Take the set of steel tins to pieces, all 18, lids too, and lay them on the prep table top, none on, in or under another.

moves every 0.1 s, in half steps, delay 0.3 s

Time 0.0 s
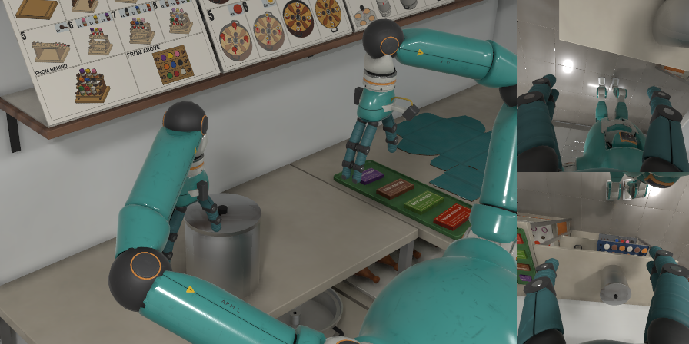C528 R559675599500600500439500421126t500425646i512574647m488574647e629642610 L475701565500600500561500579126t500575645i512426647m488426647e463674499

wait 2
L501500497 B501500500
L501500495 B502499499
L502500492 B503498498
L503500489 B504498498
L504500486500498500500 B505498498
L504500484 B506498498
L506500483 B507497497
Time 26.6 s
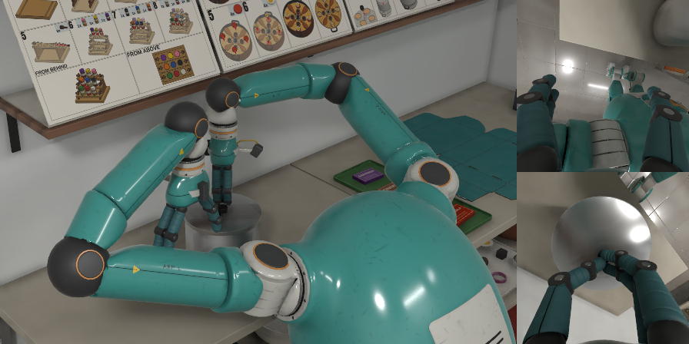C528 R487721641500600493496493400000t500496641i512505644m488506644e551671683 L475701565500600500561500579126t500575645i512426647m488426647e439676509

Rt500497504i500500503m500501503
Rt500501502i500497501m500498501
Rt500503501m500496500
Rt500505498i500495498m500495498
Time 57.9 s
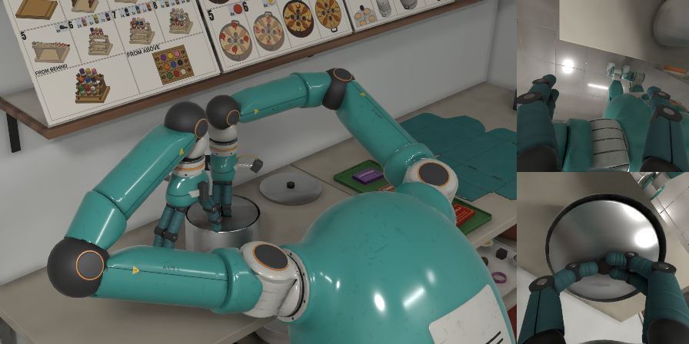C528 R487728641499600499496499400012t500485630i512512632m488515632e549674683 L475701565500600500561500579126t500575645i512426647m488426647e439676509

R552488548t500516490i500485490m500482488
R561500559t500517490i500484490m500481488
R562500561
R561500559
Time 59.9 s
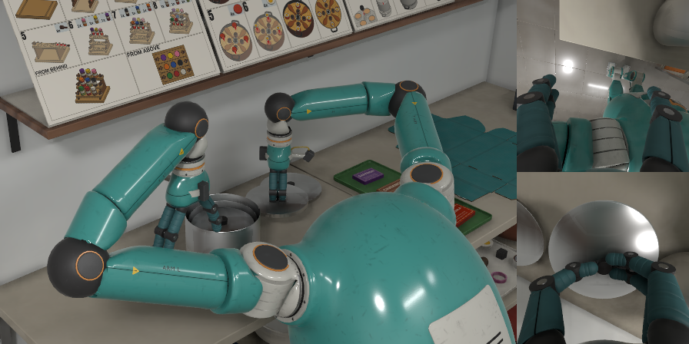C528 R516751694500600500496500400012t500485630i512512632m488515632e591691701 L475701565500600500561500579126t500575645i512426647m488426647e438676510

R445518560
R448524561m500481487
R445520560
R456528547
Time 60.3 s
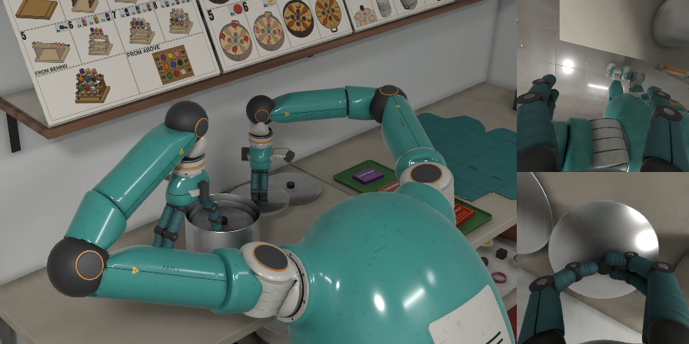C528 R505758707500600499496499400012t500485630i512512632m488515632e579694700 L475701565500600500561500579126t500575645i512426647m488426647e438676510

R468538533
R484540516
R494532506
R501518502
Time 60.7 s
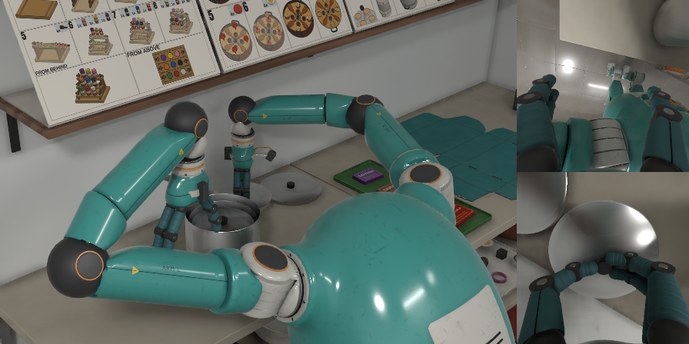C528 R495764717500600499496499400011t500485630i512512632m488515632e567699698 L475701565500600500561500579126t500575645i512426647m488426647e438676510

hold
hold
hold
R500500500
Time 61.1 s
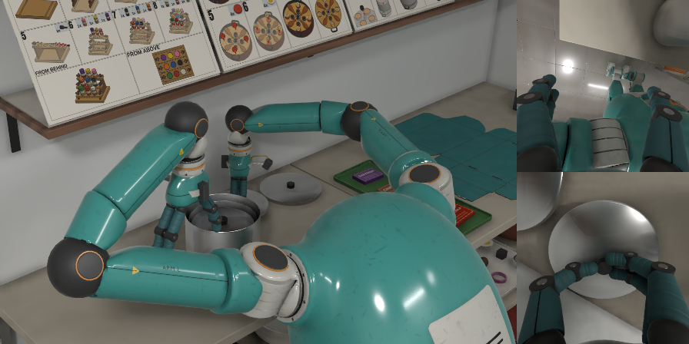C528 R495769718500600500496500400011t500485630i512511632m488515632e567702698 L475701565500600500561500579126t500575645i512426647m488426647e438676510

R500504500
R500508500
R500508500
R500508500
R500508500
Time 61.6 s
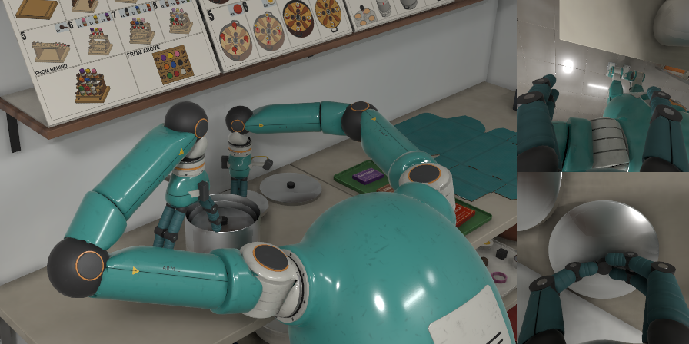C528 R495770718500600500496500400011t500485630i512511632m488515632e567702698 L475701565500600500561500579126t500575645i512426647m488426647e438676510

R500506500
R500506500
R500508500
R500500500
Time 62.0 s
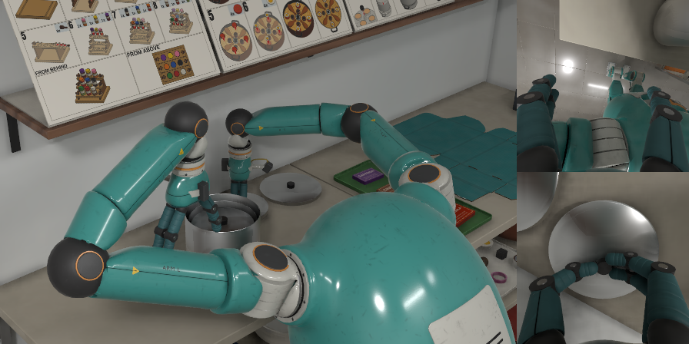C528 R495771718500600500496500400011t500485630i512511632m488515632e566703698 L475701565500600500561500579126t500575645i512426647m488426647e438676510

hold
hold
hold
hold
hold
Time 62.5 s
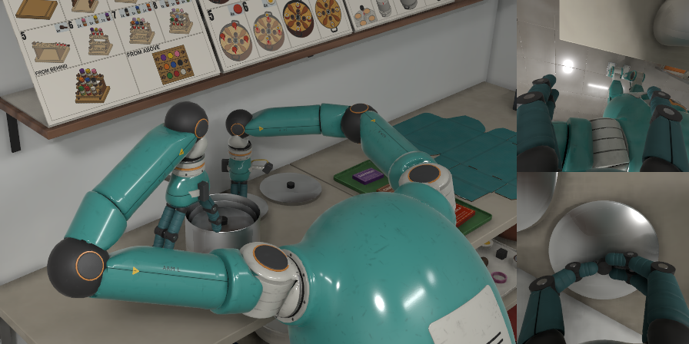C528 R495771718500600500496500400013t500484630i512512632m488516632e566703698 L475701565500600500561500579126t500575645i512426647m488426647e438676510

Rt500516491i500486492m500482489
Rt500508496i500493496m500490494
Rt500499500i500500501m500499500
Rt500498500i500502500m500502500
Rt500497500i500503500m500503500
Rt500496500i500504500m500505500
Rt500492501i500511499m500508499
Rt500494500i500509499m500505499
Rt500497500m500502499
Rt500500499i500502499
hold
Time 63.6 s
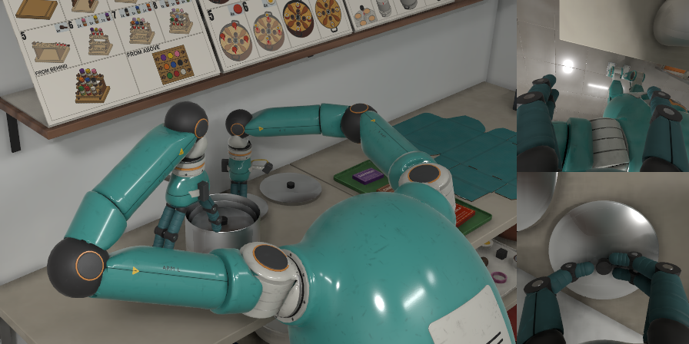C528 R495772718500600500496500400027t500477631i512520631m488522632e566703698 L475701565500600500561500579126t500575645i512426647m488426647e438676510

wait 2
R500498500
R500484500
R502466496
R509450488
R517442474
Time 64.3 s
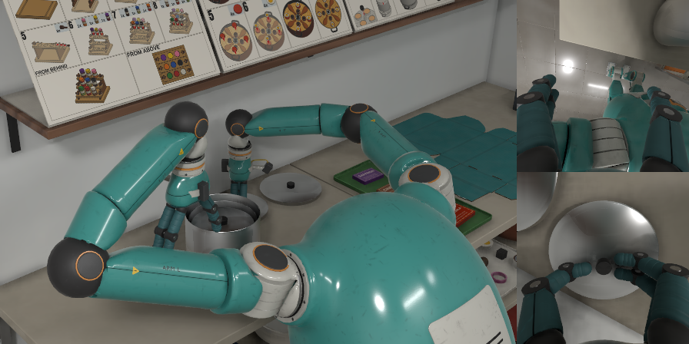C528 R495770718500600500496500400028t500477630i512522630m488522631e567702698 L475701565500600500561500579126t500575645i512426647m488426647e438676510

R530450452497500499500
R544462432
R550470424
R551470421497502499500
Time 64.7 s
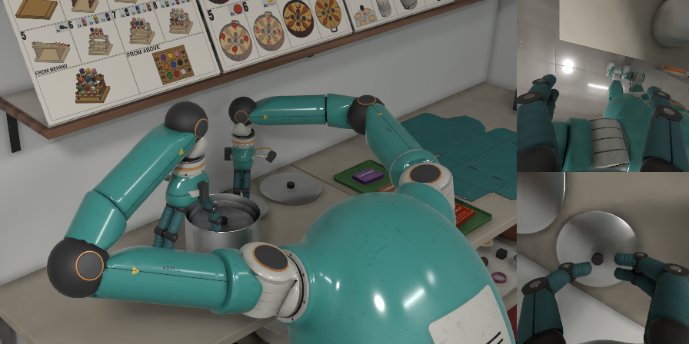C528 R499759712500600500496500400028t500477630i512522630m488522631e572696699 L475701565500600500561500579126t500575645i512426647m488426647e438676510

R549466422
R546462424497500499500
R538454427496500500500e529470494
R527446428 Le500500500
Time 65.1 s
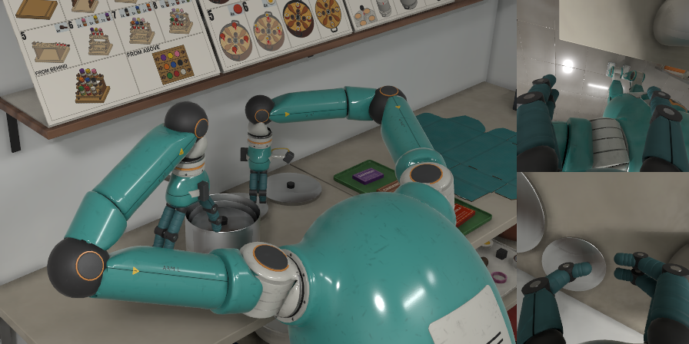C528 R510752695499600499495499400028t500477630i512522630m488522631e584691701 L475701565500600500561500579126t500575645i512426647m488426647e438676510

R516436433496500498500
R503426438
R496426442497500499500
R491420445497500499500
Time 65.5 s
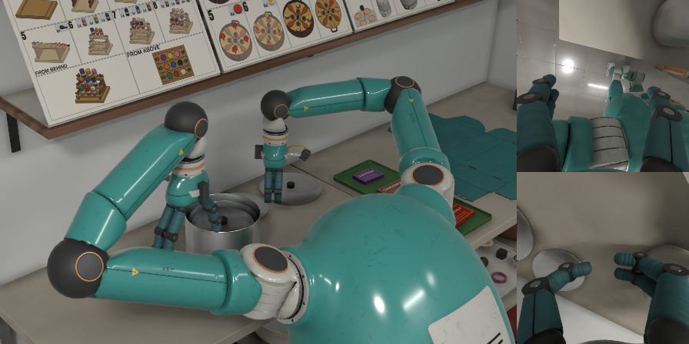C528 R516740680499600498495497400028t500477630i512522630m488522631e589683699 L475701565500600500561500579126t500575645i512426647m488426647e438676510

R484426442497500499500
R473436439496500500500
R457456435
R440476433497500499500
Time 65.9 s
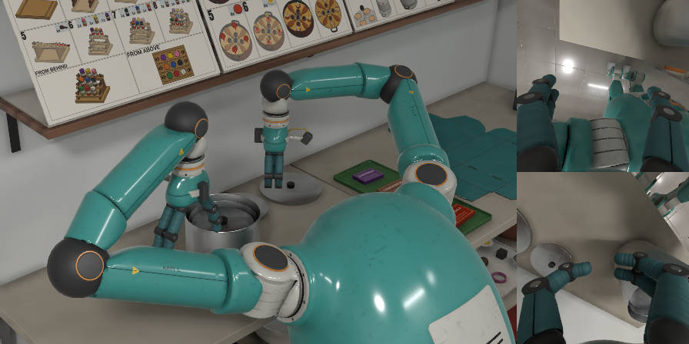C528 R514724667499600496495496400028t500477630i512522630m488522631e583676696 L475701565500600500561500579126t500575645i512426647m488426647e438676510

R429496435
R428510440
R432514445498500501500
R441514451
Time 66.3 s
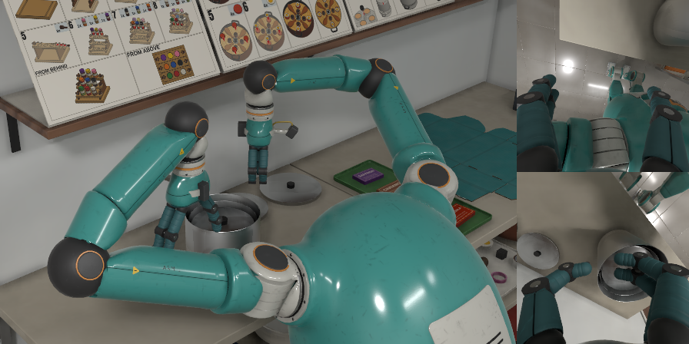C528 R502718653500600494495494400028t500477630i512522630m488522631e567672691 L475701565500600500561500579126t500575645i512426647m488426647e438676510

R453510463498500501500
R467506475
R483504487
R495502496
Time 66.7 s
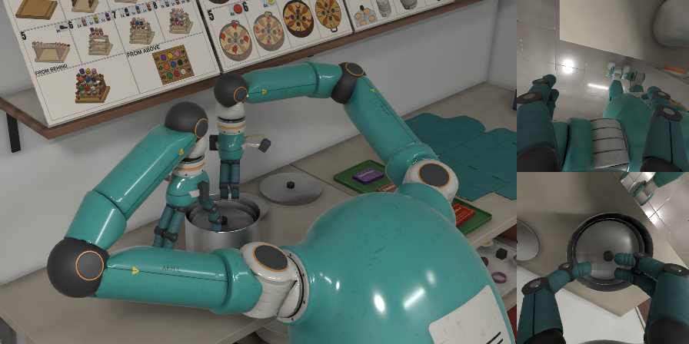C528 R489720642500600493495493400028t500477630i512522630m488522631e553673684 L475701565500600500561500579126t500575645i512426647m488426647e438676510

hold
hold
R500508500
R500516500498500501500
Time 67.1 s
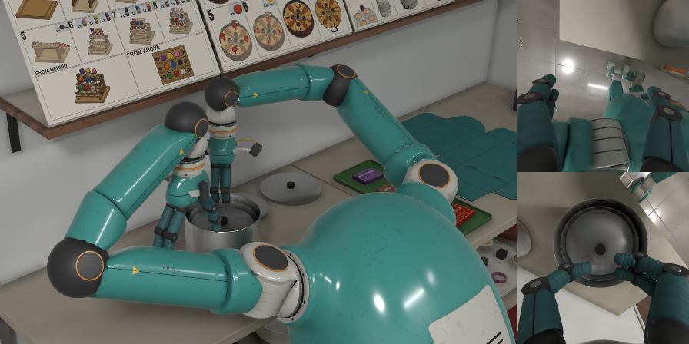C528 R487721640500600493495493400028t500477630i512522630m488522631e550673683 L475701565500600500561500579126t500575645i512426647m488426647e438676510

R499524503
R499530503
R498536501500498500500
R497540499
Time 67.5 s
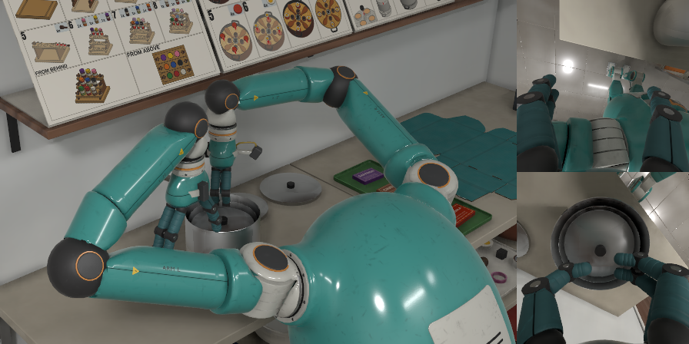C528 R487724640499600492495492400028t500477630i512522630m488522631e551674684 L475701565500600500561500579126t500575645i512426647m488426647e438676510

R499538498
R500534500
R500526500
R500520500
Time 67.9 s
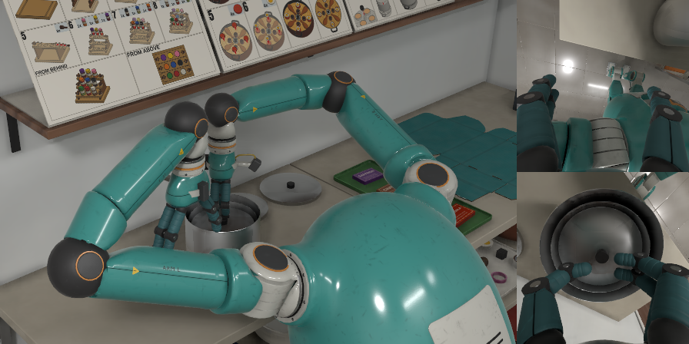C528 R487732640500600492496492400028t500477630i512522630m488522631e550678685 L475701565500600500561500579126t500575645i512426647m488426647e438676510

hold
R500502500
hold
hold
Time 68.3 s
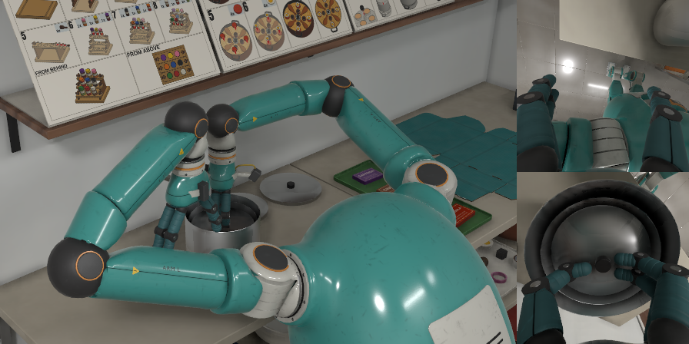C528 R487737641500600492496492400028t500477630i512522630m488522631e549681686 L475701565500600500561500579126t500575645i512426647m488426647e438676510

R500500500
R500502500
hold
R500504500
hold
R500504500
hold
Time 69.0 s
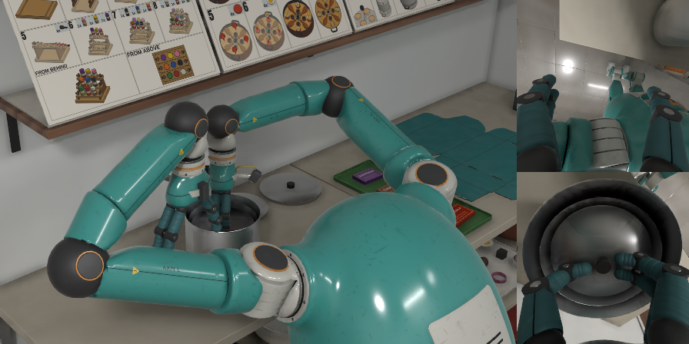C528 R487737641499600492496492400028t500477629i512522630m488522631e550681686 L475701565500600500561500579126t500575645i512426647m488426647e438676510

hold
Rt500504500i500496500m500495499
Ri500495500m500494499
hold
Rt500503501i500495500m500495500
Ri500495500m500495500
Rt500502501i500495500m500495500
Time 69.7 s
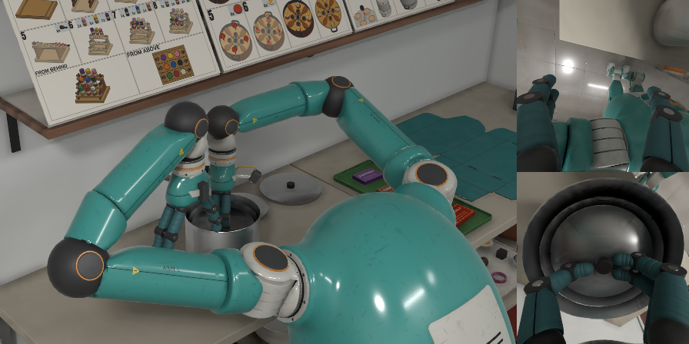C528 R487737641499600492496492400020t500480629i512518630m488518630e550681686 L475701565500600500561500579126t500575645i512426647m488426647e438676510

Rt500503501i500501500m500495500
Rt500504500i500501499m500501500
R500502500t500502499i500497499m500498499
Rt500508495i500490495m500492495
Rt500513491i500485492m500486492
Rt500515490i500485492m500486492
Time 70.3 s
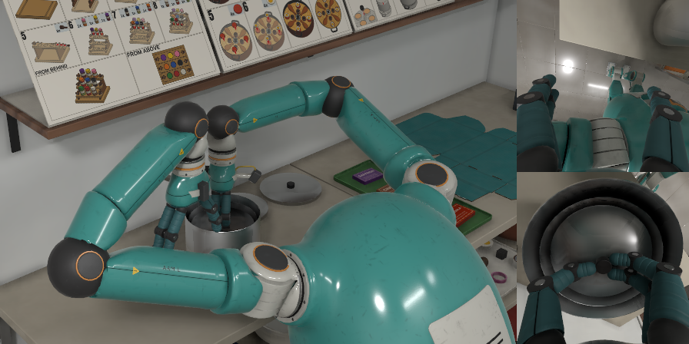C528 R487737641499600493496492400015t500483629i512516631m488514631e550681686 L475701565500600500561500579126t500575645i512426647m488426647e438676510

Rt500516490i500484492m500486492
hold
R500498500
R500496500
R500492500
hold
R500492500
hold
R500492500
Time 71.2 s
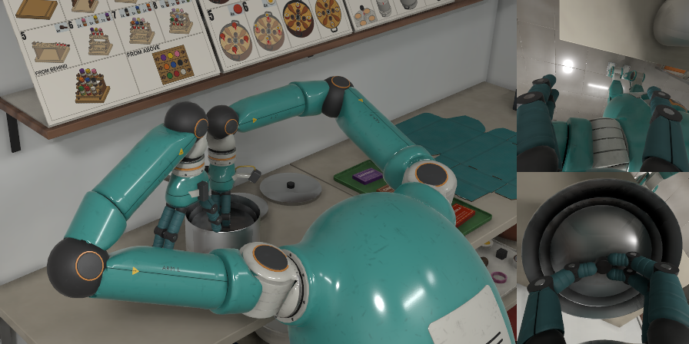C528 R487737641500600492496492400012t500484629i512514631m488512631e549681686 L475701565500600500561500579126t500575645i512426647m488426647e438676510

hold
hold
R500490500
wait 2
R500502500500500500500
R500502500
hold
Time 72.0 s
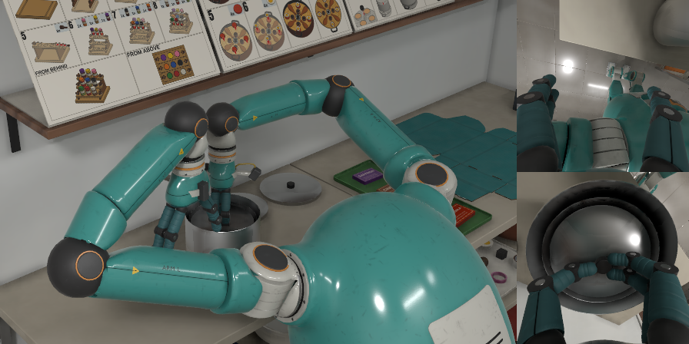C528 R487735640499600492496492400012t500484629i512514631m488512631e550680685 L475701565500600500561500579126t500575645i512426647m488426647e438676510

R500498500
R501486502
R501468502
R500450500
R504438502
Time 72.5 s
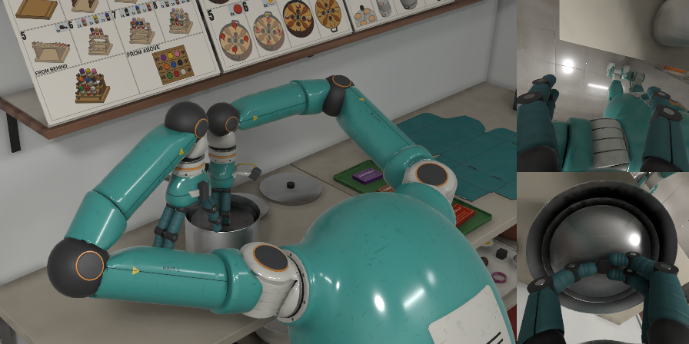C528 R486735641499600492496492400012t500484629i512514631m488512631e550680685 L475701565500600500561500579126t500575645i512426647m488426647e438676510

R520444518
R537458536
R552478548
R560494558
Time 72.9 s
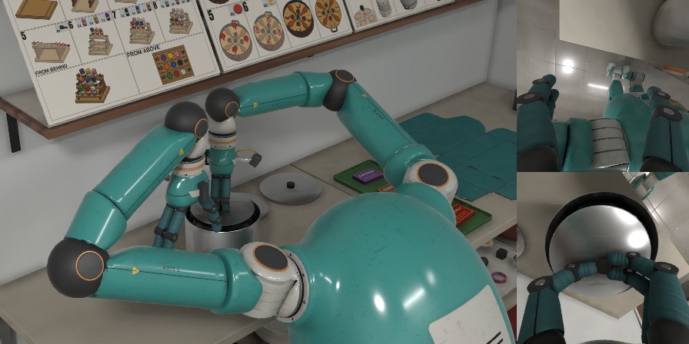C528 R487724641499600492496492400012t500484629i512514631m488512631e552674685 L475701565500600500561500579126t500575645i512426647m488426647e438676510

R563502560
R564502562
R563502560
R561502559
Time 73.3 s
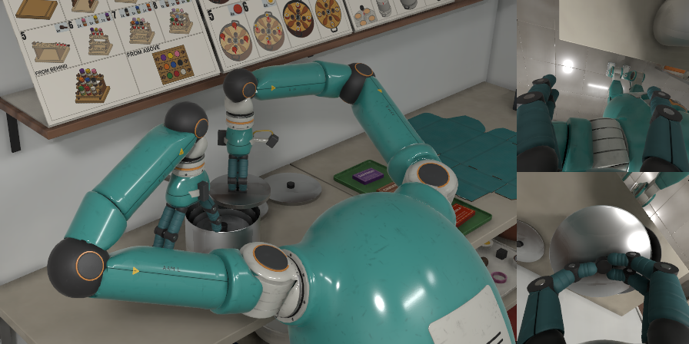C528 R499720652499600492496492400012t500484629i512514631m488512631e567675692 L475701565500600500561500579126t500575645i512426647m488426647e438676509

R559508560e575508516
R554518561
R535540556
R513562550
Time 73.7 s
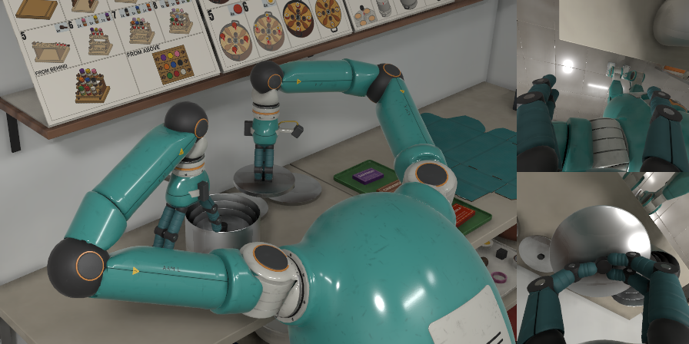C528 R512721666498600492496492400012t500484629i512514631m488512631e584677697 L475701565500600500561500579126t500575645i512426647m488426647e439676509

R492572542
R479574531
R469574526
R461570525
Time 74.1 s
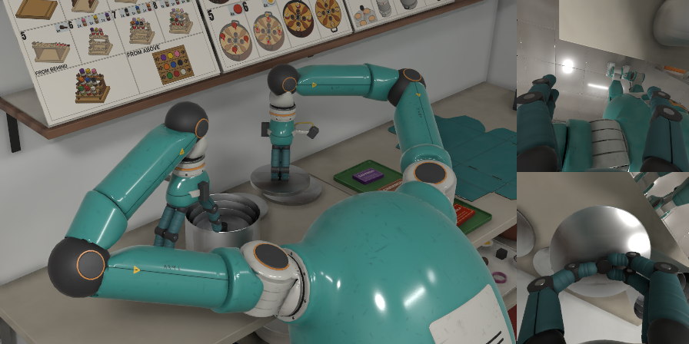C528 R519731677499600492496492400012t500484629i512514631m488512631e591683699 L475701565500600500561500579126t500575645i512426647m488426647e439676509

R447562524e454524501
R435552524 Le498504504
R426534520
R421524516
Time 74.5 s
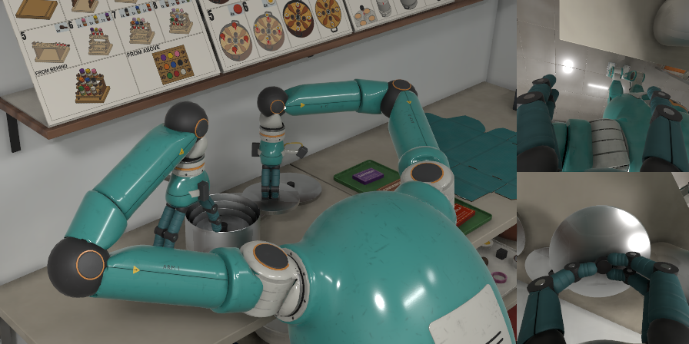C528 R511747683499600492496492400012t500484629i512514631m488512631e583690701 L475701565500600500561500579126t500575645i512426647m488426647e439676509

R417514517
R416516515
R414514516
R414514516t500515491i500484490m500486491
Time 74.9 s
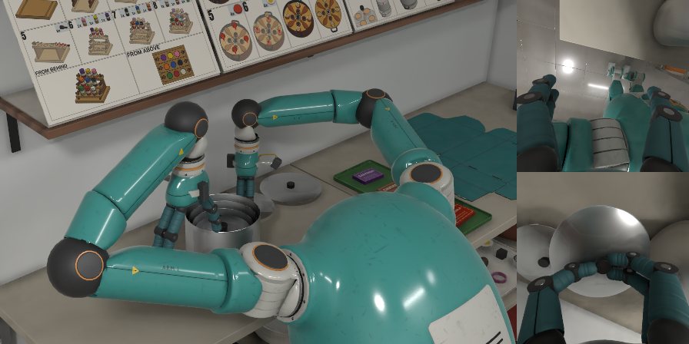C528 R495754688499600492496492400012t500484629i512514631m488512631e567695698 L475701565500600500561500579126t500575645i512426647m488426647e438676510

R414514516
R419516516
R439532511
R464546505
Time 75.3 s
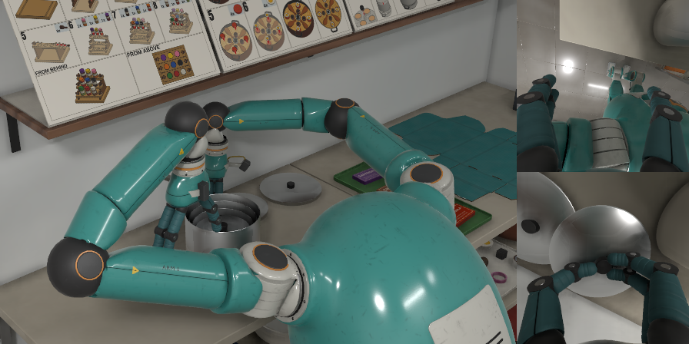C528 R476757691500600492496492400012t500484629i512514631m488512631e548699689 L475701565500600500561500579126t500575645i512426647m488426647e438676510

R484548505
R495538503
R498520501
hold
